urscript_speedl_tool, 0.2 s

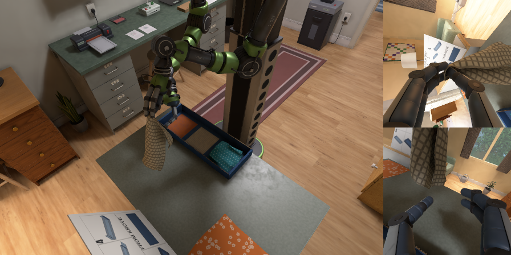R -191 752 675, -39 30 -87, -90 -32 30, 52, tips 0 -36 146, 12 34 147, -12 34 147. L -181 577 556, -28 40 -87, 12 92 38, 0, tips 0 5 147, 12 -6 148, -12 -5 148. Base. Camera 950, -5 77 64, 100 7 0

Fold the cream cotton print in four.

speedl(in_tool([0.007, -0.009, -0.005, -0.34, -0.15, 0.58]), a=5) # right
rq_move(149) # right
set_thumb([0.000, 0.000, 0.000]) # right
set_index([0.000, 0.000, 0.000]) # right
set_middle([0.000, 0.000, 0.000]) # right
speedl(in_tool([0.042, 0.006, -0.024, 0.00, -0.16, -0.08]), a=5) # left
rq_move(254) # left
set_thumb([0.000, 0.000, 0.000]) # left
set_index([0.000, 0.000, 0.000]) # left
set_middle([0.000, 0.000, 0.000]) # left
set_base([0.000, 0.000, 0.00])
